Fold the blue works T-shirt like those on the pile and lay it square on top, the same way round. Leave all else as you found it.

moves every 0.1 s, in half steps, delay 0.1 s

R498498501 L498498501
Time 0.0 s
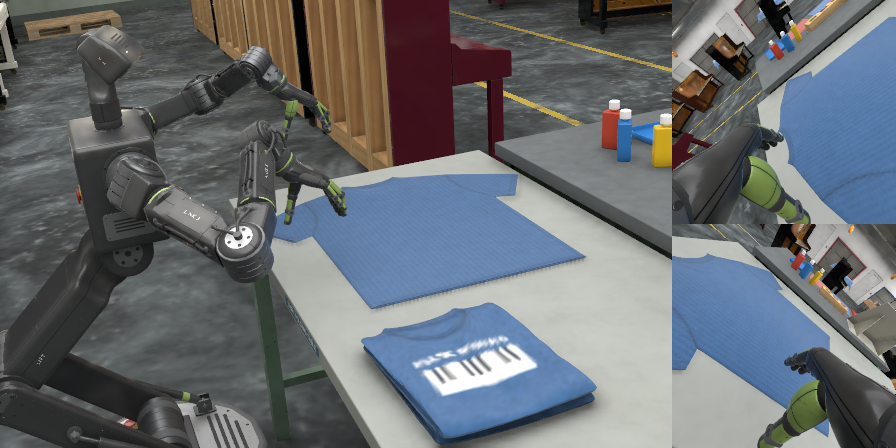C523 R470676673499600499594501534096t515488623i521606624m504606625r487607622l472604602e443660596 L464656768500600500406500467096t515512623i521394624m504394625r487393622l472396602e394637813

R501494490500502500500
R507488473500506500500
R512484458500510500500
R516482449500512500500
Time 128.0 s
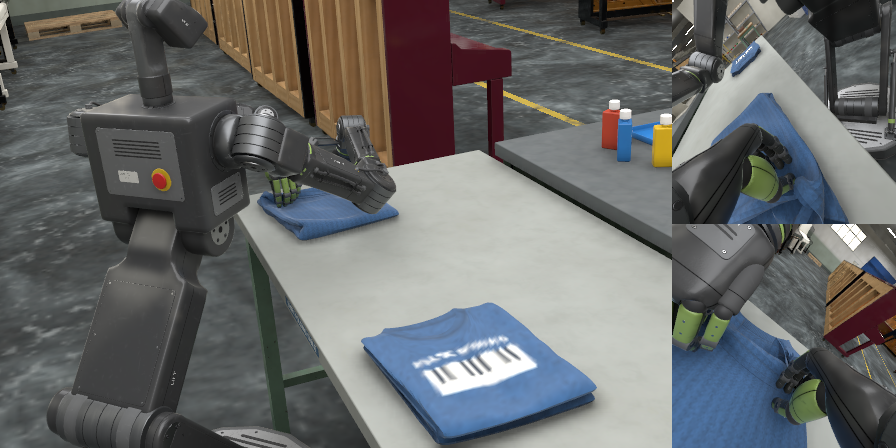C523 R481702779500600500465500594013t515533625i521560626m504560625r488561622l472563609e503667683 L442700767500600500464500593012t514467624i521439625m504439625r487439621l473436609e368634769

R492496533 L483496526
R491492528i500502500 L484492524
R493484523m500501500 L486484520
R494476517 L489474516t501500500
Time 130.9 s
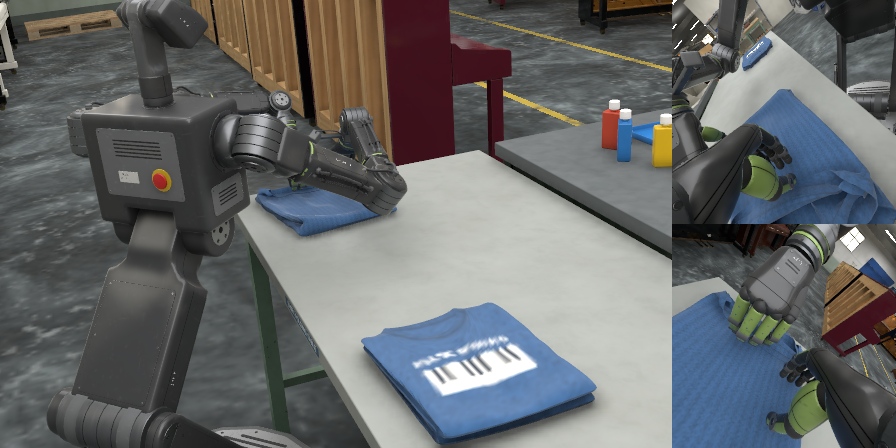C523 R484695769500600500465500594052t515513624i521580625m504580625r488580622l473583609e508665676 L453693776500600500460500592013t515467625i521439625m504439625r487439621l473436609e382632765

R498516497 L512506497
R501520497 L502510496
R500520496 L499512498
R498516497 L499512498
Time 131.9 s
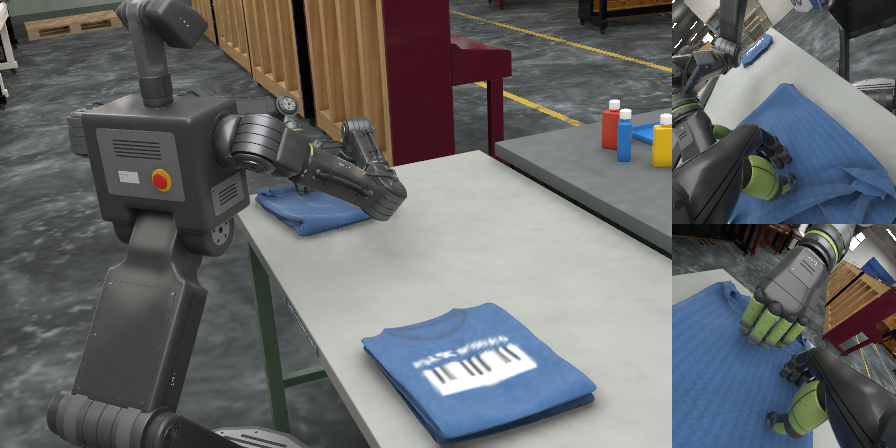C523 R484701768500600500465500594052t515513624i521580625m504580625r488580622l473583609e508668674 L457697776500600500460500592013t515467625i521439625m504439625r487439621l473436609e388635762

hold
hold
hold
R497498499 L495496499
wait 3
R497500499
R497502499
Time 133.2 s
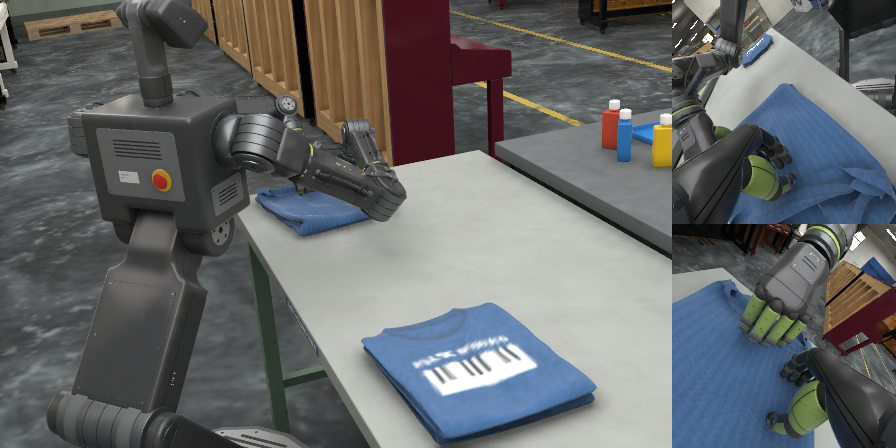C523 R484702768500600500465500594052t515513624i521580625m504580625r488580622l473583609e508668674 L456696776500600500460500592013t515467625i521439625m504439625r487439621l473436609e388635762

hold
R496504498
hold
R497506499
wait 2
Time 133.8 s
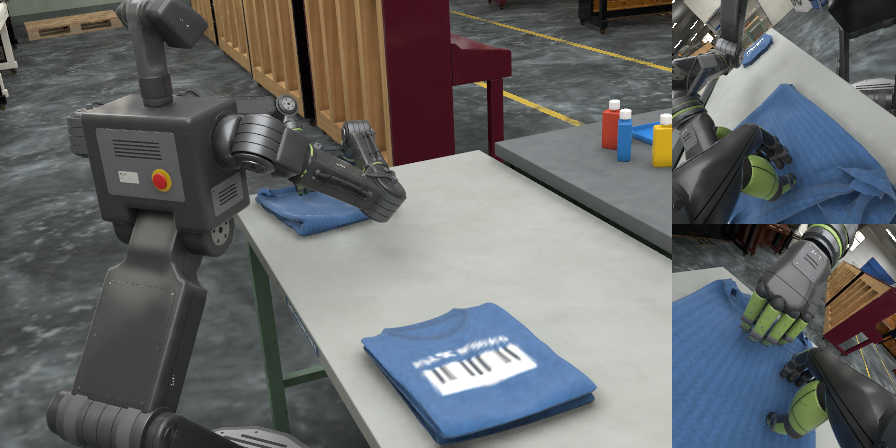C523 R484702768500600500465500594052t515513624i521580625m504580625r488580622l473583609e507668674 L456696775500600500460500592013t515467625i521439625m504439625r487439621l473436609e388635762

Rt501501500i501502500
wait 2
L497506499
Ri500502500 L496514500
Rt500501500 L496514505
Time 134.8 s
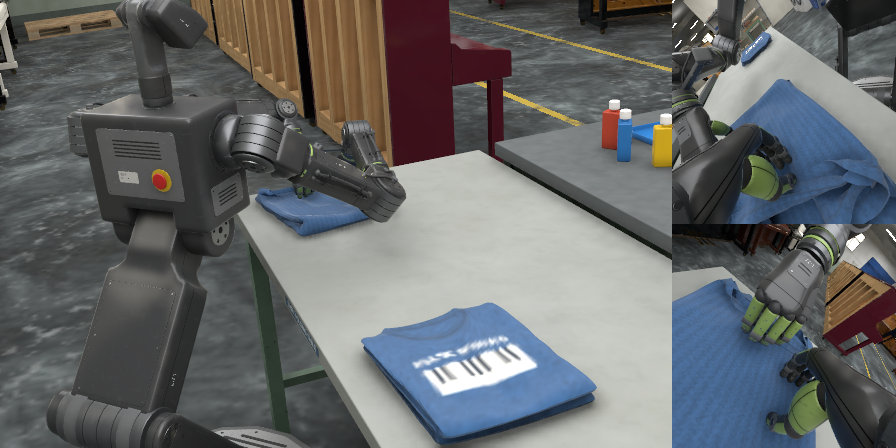C523 R484702768500600500465500594052t515513624i521580625m504580625r488580622l473583609e507668674 L455700778500600500460500592013t515467625i521439625m504439625r487439621l473436609e390637760

Rm499501501 L484500528
Rm500501501 L483498526
Rt501502501i500502501 L485498518
hold
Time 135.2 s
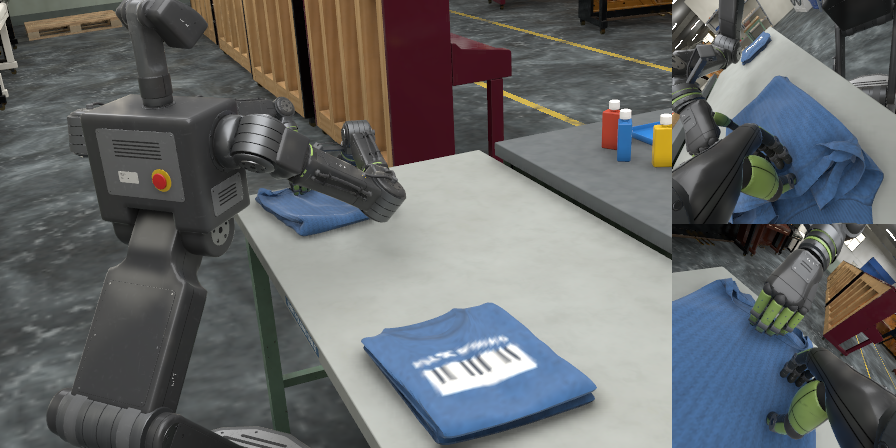C523 R484703768500600500465500594052t515513624i521580625m504580626r488580622l473583609e507668674 L453700784500600500460500592013t515467625i521439626m504439625r487439621l473436609e396637756

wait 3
Ri501502500
Rt500501500
Rt500501499
Rm501500500 L497496502504498502500e484494509
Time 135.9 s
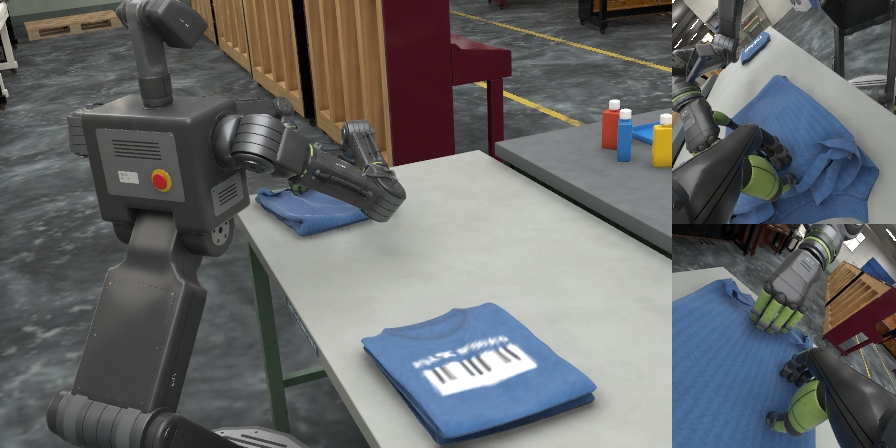C523 R484702768500600500465500594052t515514625i521580626m504581626r488580622l473583609e507668674 L452700785500600500460500592013t515467625i521439626m504439625r487439621l473436609e398638755

L493496504513498506500
R496506498i500502499m500500499 L491496505518500508500
L489496509522500510500
L488498514527500510500
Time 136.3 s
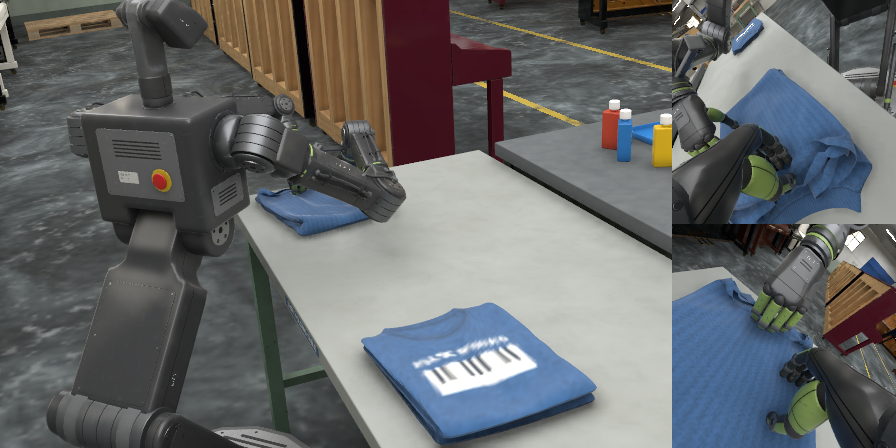C523 R484703768500600500465500594052t515513624i521580625m504580625r488580622l473583609e507668674 L451700787495599510459488591013t515467625i521439626m504439625r487439621l473436609e391635760

R499506498 L486498520528500512500
L485498523525500511500
Ri500502501m500500501 L486498524525500511500
L485498525525500511500
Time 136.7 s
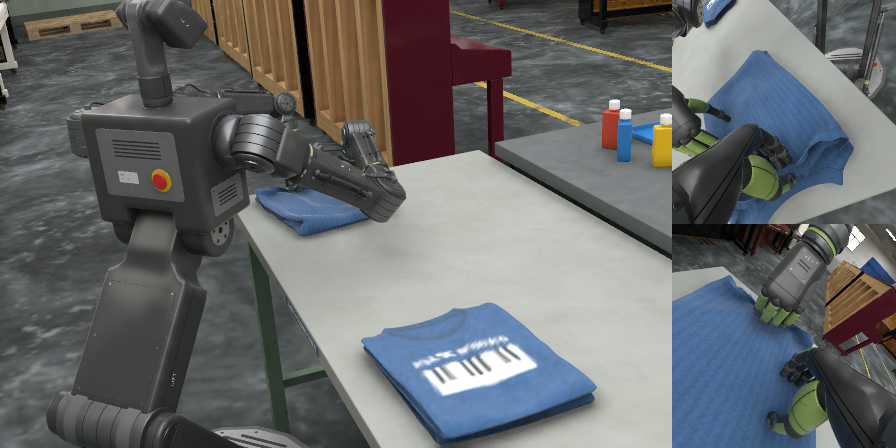C523 R484703768500600500465500594052t515513624i521581625m504581625r488580622l473583609e507668674 L448700792486594530461467586013t515467625i521439626m504439625r487439621l473436609e387630763

Ri500501501 L485498523522500510500
L486498524521500508500
L487496522521500508500
L488492519518500508500e504482500
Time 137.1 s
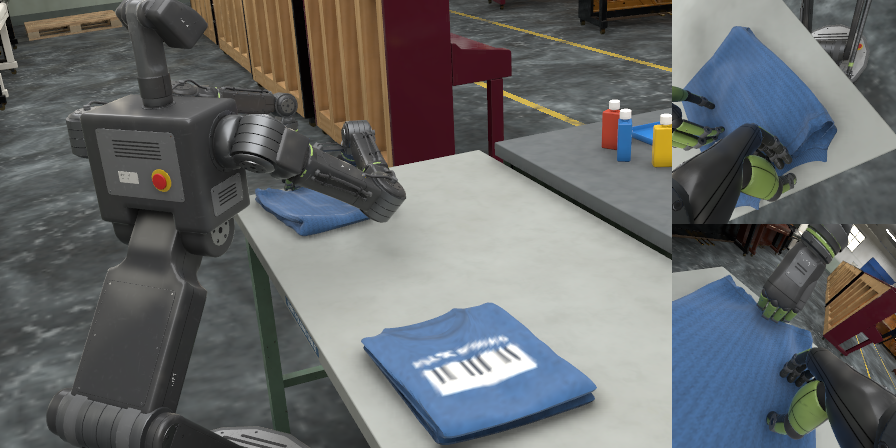C523 R484703768500600500465500594052t515513624i521580626m504580625r488580622l473583609e507668674 L445699798479586546464449579013t515467625i521439626m504439625r487439621l473436609e387627763

Rt501501500 L490486515516502507500e503478498
L494478510515500505500
L496470505509500504500
L494466501506500503500
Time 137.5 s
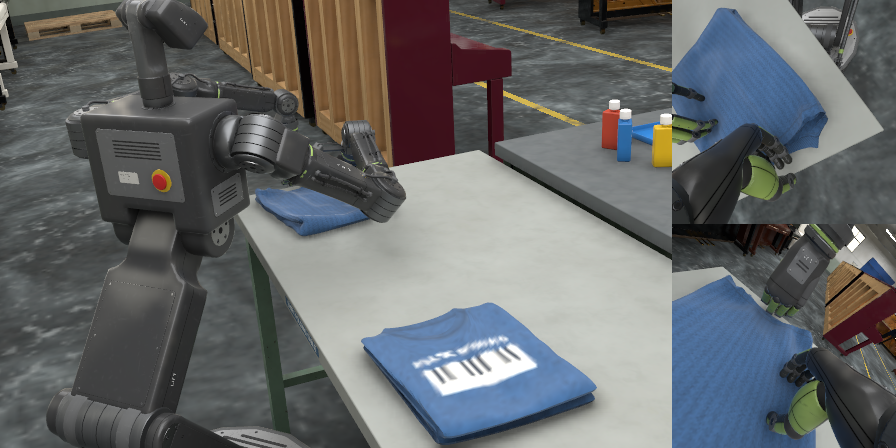C523 R484703768500600501465500594052t515513624i521580626m504580625r488580622l473583609e508669674 L444696802475579556467439572013t515467625i521439626m504439625r487439621l473436609e387622763

Rt500501501 L496476500
Rm500501500
hold
hold
hold
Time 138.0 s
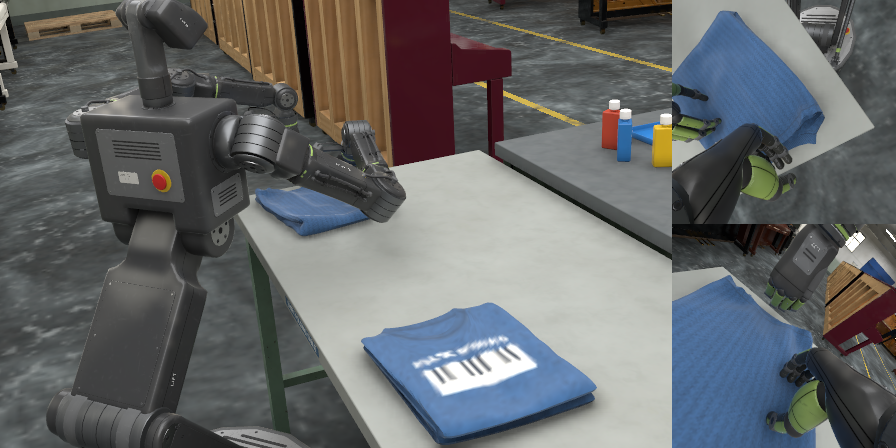C523 R484702768500600500465500594052t515513625i521580626m504581625r488580622l473583609e507669674 L443692802474578558468437571013t515467625i521439626m504439625r487439621l473436609e386619763

hold
hold
Rt500500499 L500500500
hold
Ri500502499
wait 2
R498482497 L496494493494498497500t500511500i500489500m500489500r500490500l500489500
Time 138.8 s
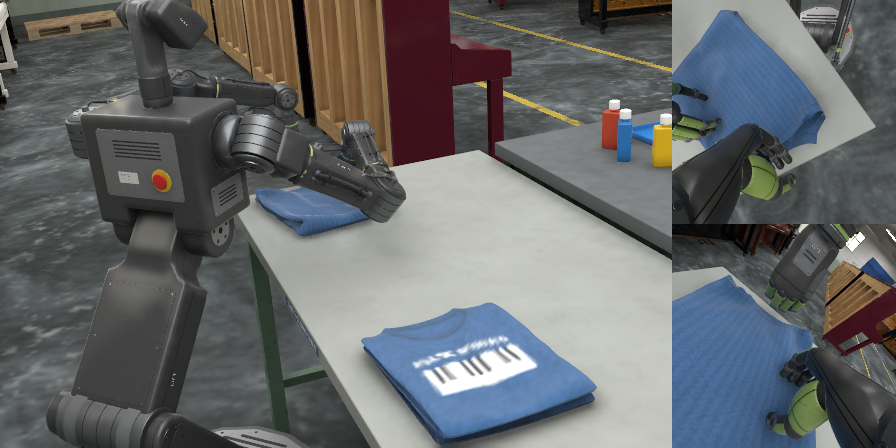C523 R484703768500600500465500594053t515513624i521581625m504580625r488580622l473583609e507669674 L443692802474578558468437571013t515467625i521439626m504439625r487439621l473436609e386620763

R497460495t500501500 L495492487486494492500t500512500
R497462488500508500500i501501501 L493490481482492490500m500491500r500490500l500491500
R498476478500516500500i500499501m500499500 L491488477481492488500i500496500
R500484468500520500500 L491486473477490485500
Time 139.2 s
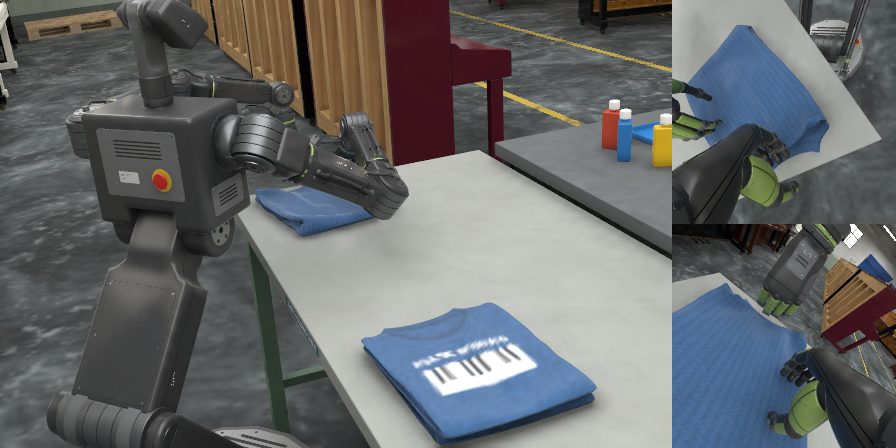C523 R484697767500600500469500595053t515514624i521582625m504581625r488580622l473583609e509667674 L443691799477585548462447575034t515478625i521429626m504428626r487428621l472426609e383620765

R501484462500524500500 L493488472474490483500
R502482460500528500500i500499500 L493488472474490483500
R502480457500530500500e504502484 L491488473472488484500e468506509
R501480455498532501500e508502470 L490488471472488484500
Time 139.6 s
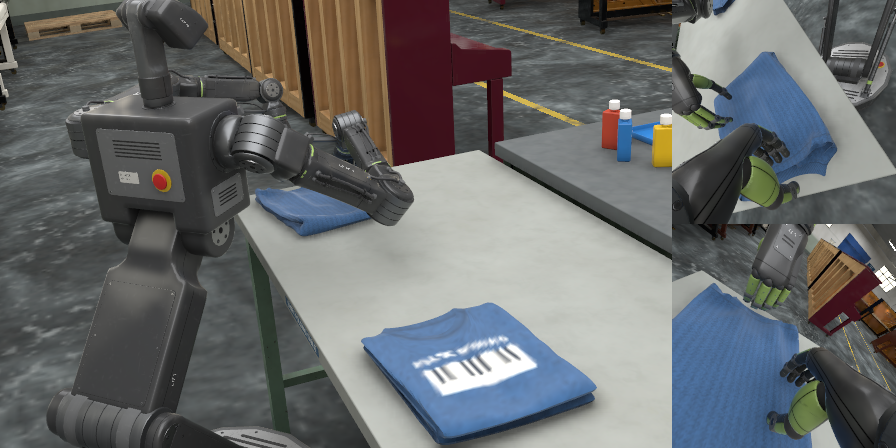C523 R485693758500600500488500599052t515514624i521581626m504580625r488580622l473583609e511668667 L442689792485594529450467580036t515479625i521427626m504428626r487427621l472425609e375621768

R503482454498530501500 L491488473475488485500
R502482457500528500500 L492488475476490486500
R500486461500526500500 L493490476478492487500
R500486468500522500500 L495490480481492488500
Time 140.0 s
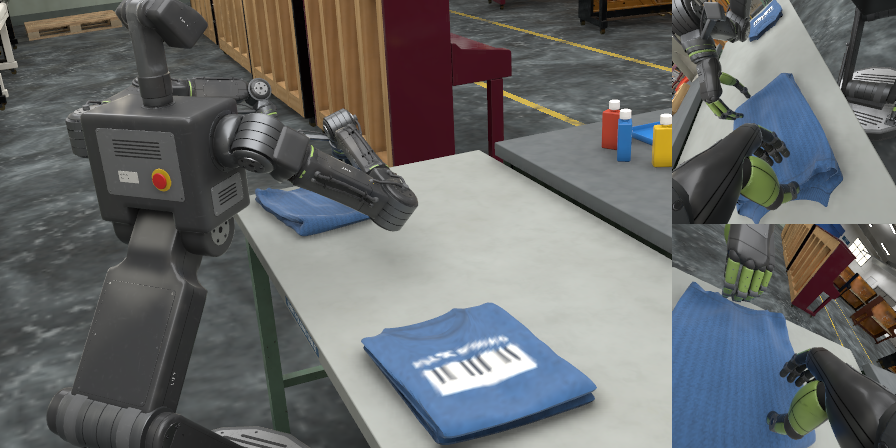C523 R486690749500600500512500599052t515514624i521581626m504580625r488580622l473583609e513668660 L441687786494599509441489580036t515479625i521427626m504428626r487427621l472425609e368623770

R501488474498518501500 L495494484485494490500
R500492484 L497496490491496493500
hold
hold
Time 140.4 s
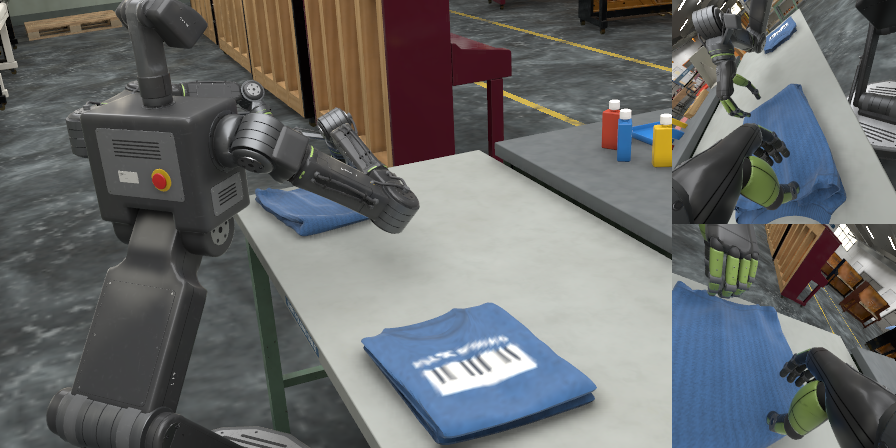C523 R486688744499600500522500598052t515514624i521581626m504580625r488580622l473583609e513668657 L441686783500600500438500578036t515479625i521427626m504428626r487427621l472425609e363625770

hold
B500501497
B498504490
L496498498 B496508478
B495513466
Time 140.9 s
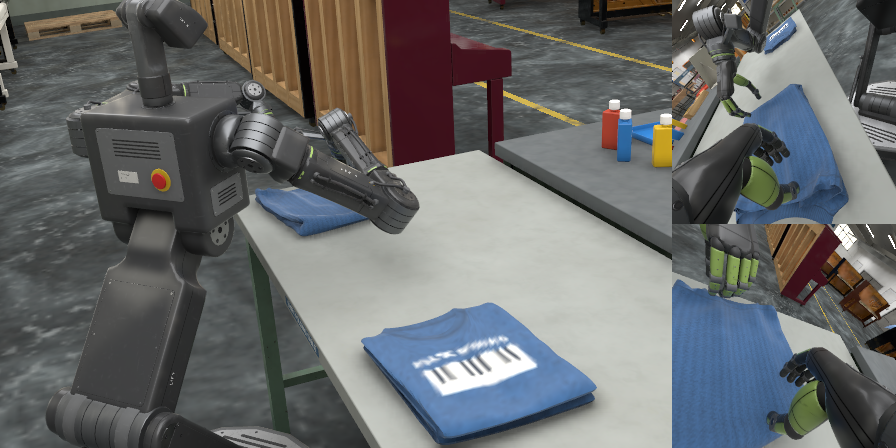C523 R487688743499600500523500597052t515514624i521581626m504580625r488580622l473583609e513668656 L442686782500600500439500579036t515479625i521427626m504428626r487427621l472425609e364626771

B494517456
B492521447
B491524439
B491526433
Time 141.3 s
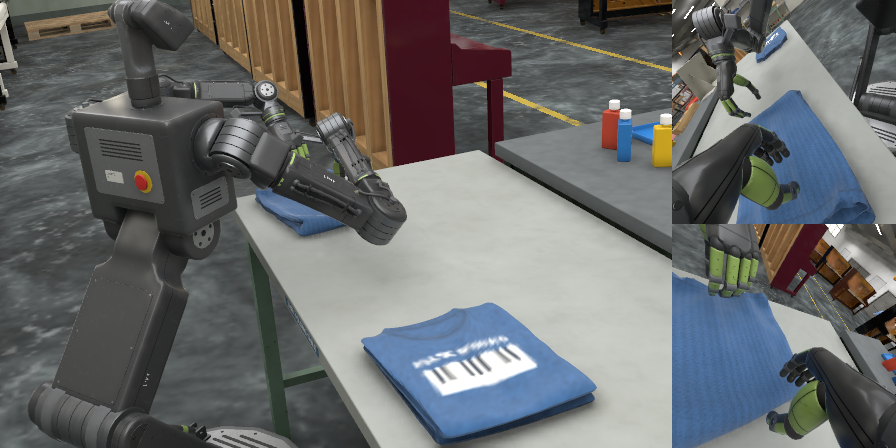C523 R489688732499600500535500594052t515514624i521581626m504580625r488580622l473583609e504668642 L449686776500600500449500586036t515479625i521427626m504428626r487427621l472425609e370625775

B491528428
B490530424
B489530423
B490529424
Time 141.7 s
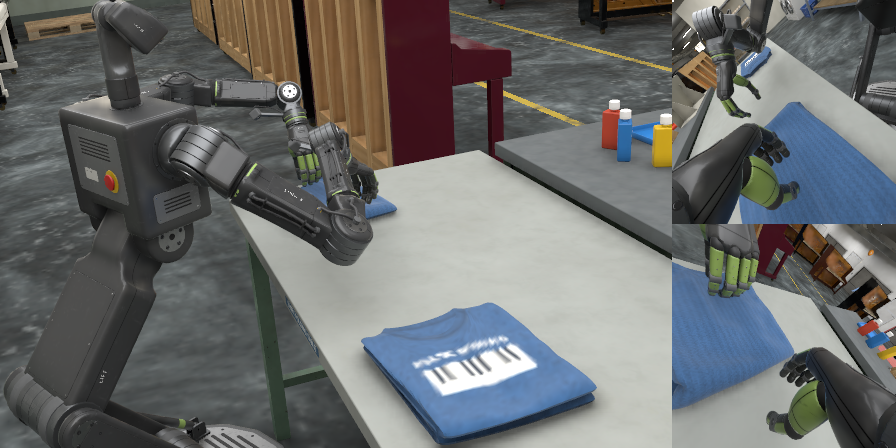C523 R490688712499600500555500584052t515514624i521581626m504580625r488580622l473583609e485668621 L461686764500600500469500595036t515479625i521427626m504428626r487427621l472425609e384626780

B490529426
B490528430
B491525436
B492522443
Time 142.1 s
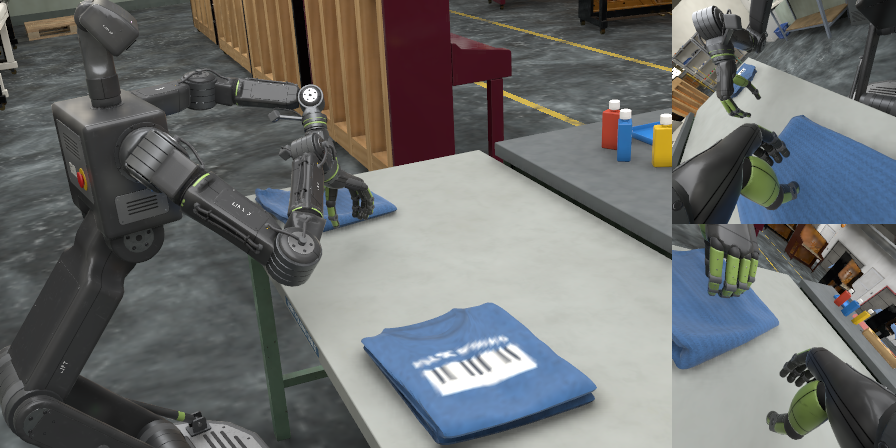C523 R486688691499600500572500569052t515514624i521581626m504580625r488580622l473583609e460668604 L470686749500600500492500600036t515479625i521427626m504428626r487427621l472425609e399626782

B493518452
B495515462
B496511472
B498506483
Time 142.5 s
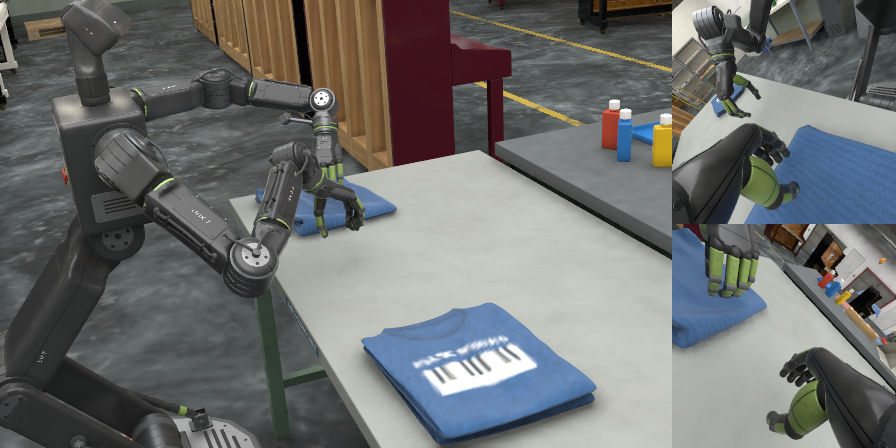C523 R481688679499600500582500557052t515514624i521581626m504580625r488580622l473583609e443668596 L474686738500600500507500600036t515479625i521427626m504428626r487427621l472425609e409626781

hold
hold
hold
hold
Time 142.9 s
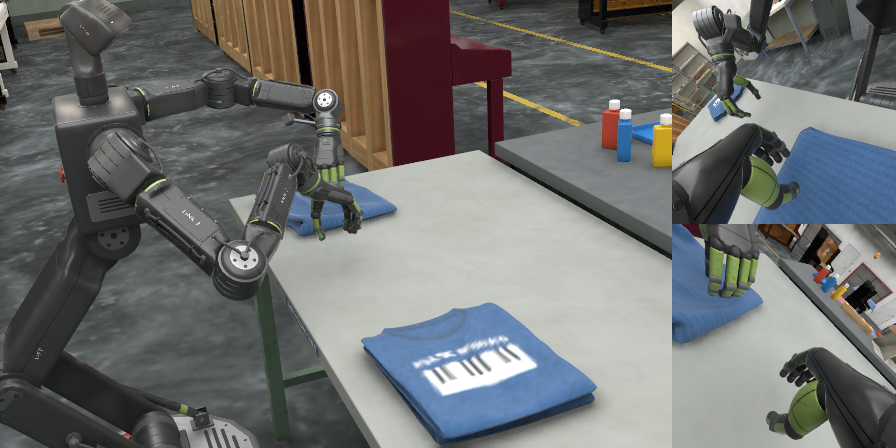C523 R480688676499600500584500555052t515514624i521581626m504580625r488580622l473583609e439668595 L475686736500600500510500600036t515479625i521427626m504428626r487427621l472425609e411626781

hold
R498498501499502498500
hold
R498498501500500500500
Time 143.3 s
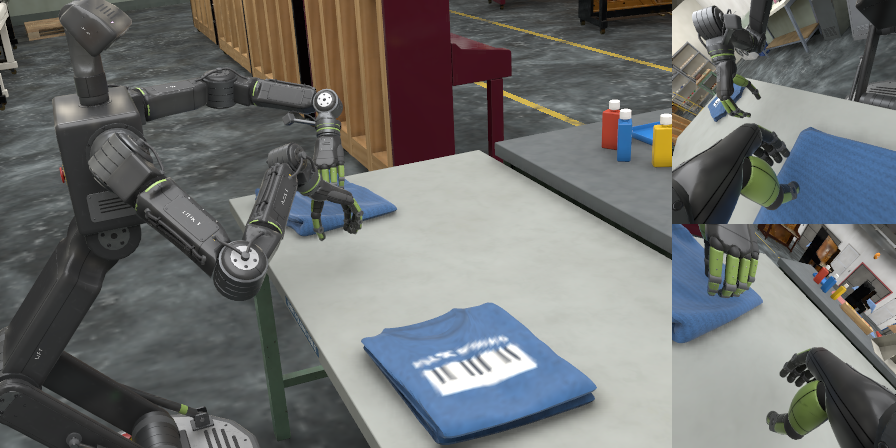C523 R481688676500600500584500554052t515514624i521581626m504580625r488580622l473583609e439668595 L475686736500600500510500600036t515479625i521427626m504428626r487427621l472425609e410625781

hold
hold
R492500521t500505501i500495500m500495500r500495500l500494500 L483500515
R486502543 L469504530
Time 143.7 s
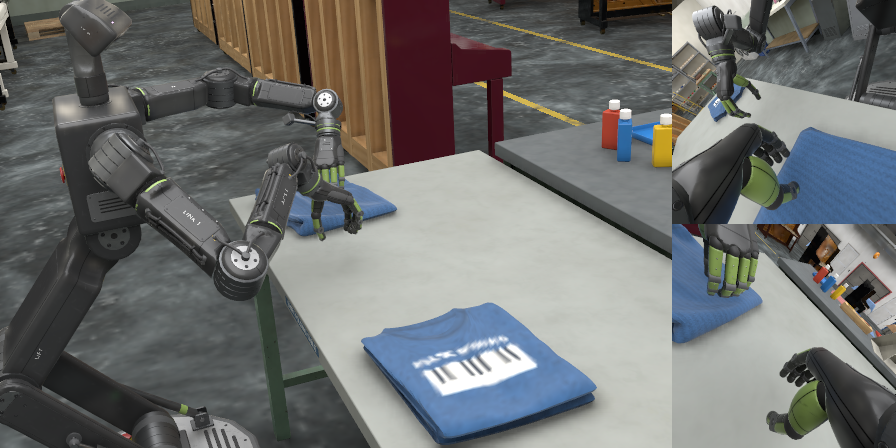C523 R481688677500600500584500554051t515514624i521580626m504580625r488580622l473583609e439669595 L474686736500600500510500599036t515479625i521427626m504428626r487427621l472425609e410626781

R481502562i500495500m500495500r500495500l500494500 L459506545
R479502571t500504500i500495500m500496500r500496500l500496500 L452506552
R477504579500502500500t500507499m500498500 L445508556500498500500e450496548
R475504584t500502500i500498500m500498500 L441508558
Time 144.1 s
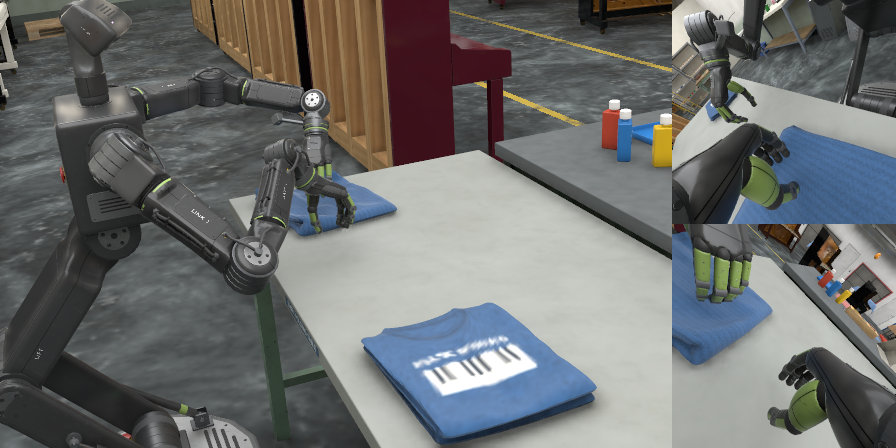C523 R477689691500600500584500554039t515520625i521573626m504574625r488574622l473575609e442672607 L465687746501600500510500600036t515479625i521427626m504428626r487427621l472425609e403626790

R475504587 L441508558
R474506590 L441510558499500503500
R474506590499502498500 L446508555
R475506584 L451506550500498500500e453498527
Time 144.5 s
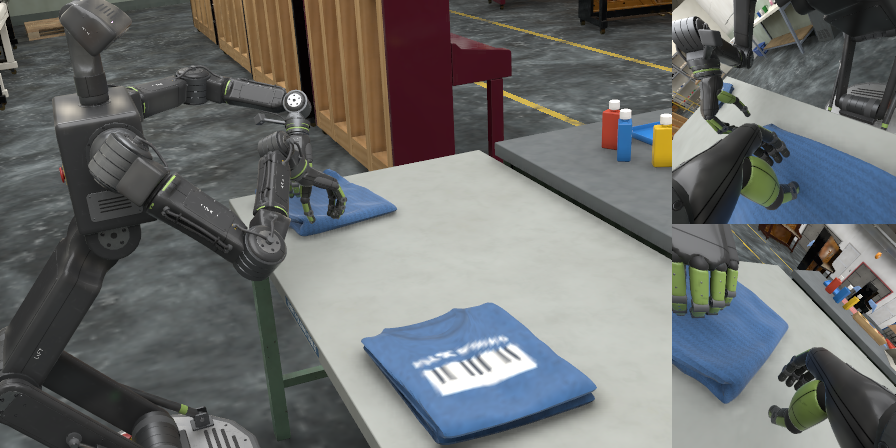C523 R471691711500600500585500553036t515521625i521572626m504572625r488573622l473575609e444674625 L453690759500600500509500600036t515479625i521427626m504428626r487427621l472425609e390626800

R477504579 L457504542500498500500e459494522
R479502571 L467502531
R482502557 L481502516
R487504545 L493502504
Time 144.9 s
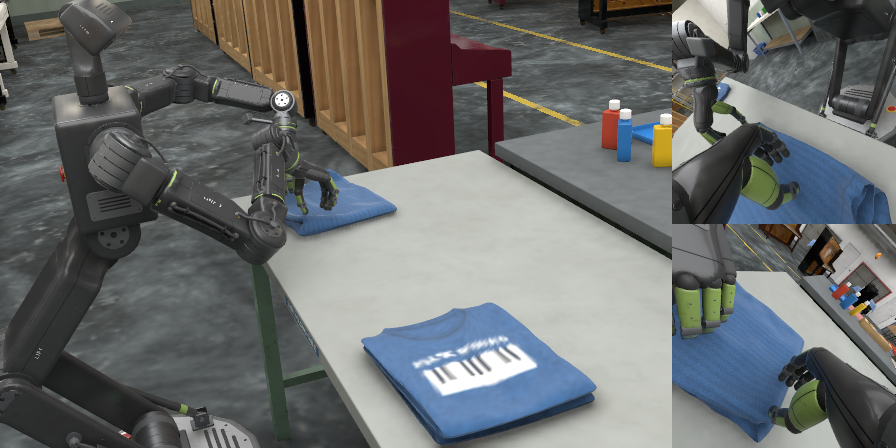C523 R466692728500600499585500553036t515521625i521572626m504572625r488573622l473575609e443674643 L444691768501600500508500600036t515479625i521427626m504428626r487427621l472425609e380626805

R492516526 L499510498
R497530506 L500524496
R498538497e494512490 L500530496
R500534496e497510490 L499528498
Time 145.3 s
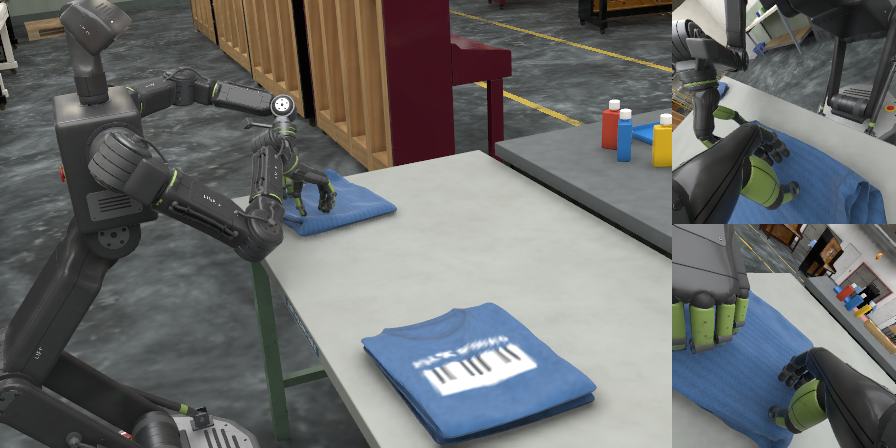C523 R465697733500600499585500553036t515521625i521572626m504572625r488573622l473575609e441674648 L444695768500600500508500600036t515479625i521427626m504428626r487427621l472425609e379627805

R500520496 L499516498
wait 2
Rt500500499
R499498498
hold
